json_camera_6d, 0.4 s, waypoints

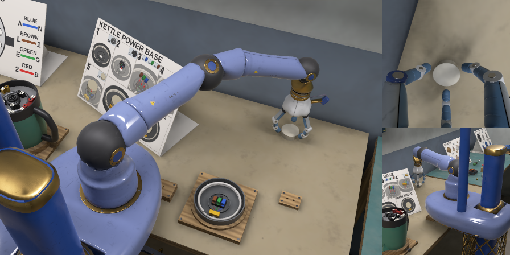R 335 -1 1464, -1 67 74, -37 69 -62, 70, tips 0 -42 147, 37 21 147, -38 22 147. Base. Camera 1117, 1 -67 -74
{"arm": {"position": [0.335, -0.001, 1.464], "rotation": [0.929, 0.278, -0.244, -0.370, 0.689, -0.623], "gripper": 0.070, "thumb": [0.000, -0.042, 0.147], "index": [0.037, 0.021, 0.147], "middle": [-0.038, 0.022, 0.147]}, "base": [0.000, 0.000, 0.000]}

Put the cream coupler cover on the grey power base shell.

{"arm": {"position": [0.336, 0.006, 1.471], "rotation": [0.931, 0.274, -0.242, -0.365, 0.690, -0.625], "gripper": 0.065, "thumb": [0.000, -0.042, 0.147], "index": [0.036, 0.020, 0.147], "middle": [-0.035, 0.020, 0.147]}, "base": [0.000, 0.000, 0.000]}
